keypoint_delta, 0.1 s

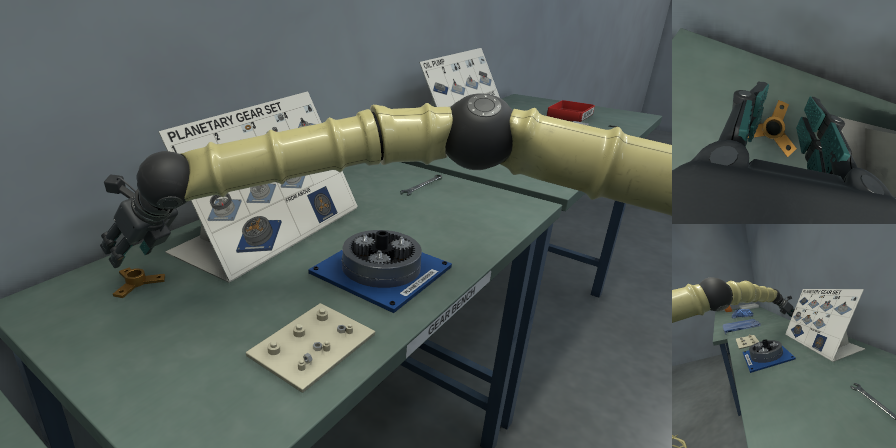R -378 455 834, -54 72 43, 62 0 78, 50. Base. Camera 530, 0 44 90, 100 0 0

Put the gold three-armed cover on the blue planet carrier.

R500503499 B500500500
